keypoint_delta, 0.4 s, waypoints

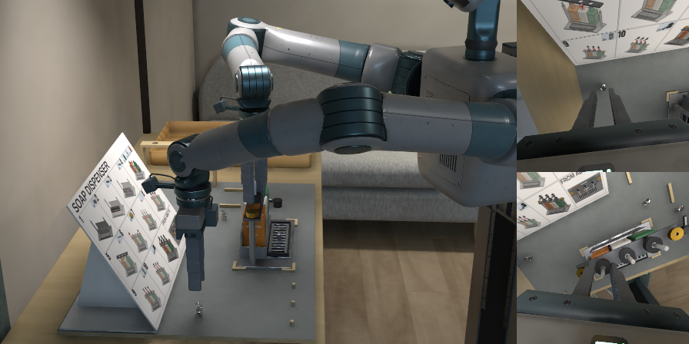R -14 657 1535, 0 100 0, 59 1 80, 32. L -126 728 1280, 0 100 0, 8 0 100, 28. Base. Camera 1661, 0 37 93, 100 1 0

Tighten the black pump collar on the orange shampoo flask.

R500500499512501547490500458 L500500500 B500500500
